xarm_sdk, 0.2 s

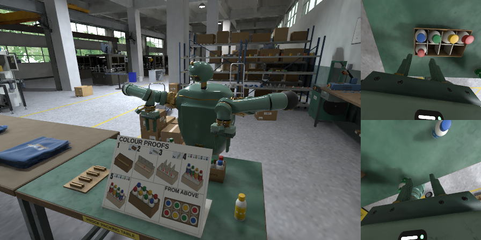R 369 -239 1020, 0 0 -100, -11 -99 0, 45. L 412 211 1003, 0 0 -100, -9 -100 0, 45. Base. Camera 1264 401 1432, -85 -42 -31, -44 90 -1
right.set_servo_cartesian([368.5, -238.8, 1020.0, 179.9, 0.2, -6.1])
right.set_gripper_position(344)
left.set_servo_cartesian([412.4, 210.7, 1003.3, 179.8, -0.3, -5.0])
left.set_gripper_position(345)
base.move(0.0, 0.0, 0.0)

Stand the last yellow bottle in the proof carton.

right.set_servo_cartesian([368.9, -238.6, 1019.9, 179.8, 0.2, -6.1])
left.set_servo_cartesian([406.6, 214.8, 1003.1, 179.9, 0.1, -3.5])
base.move(-0.2, 6.7, -1.5)
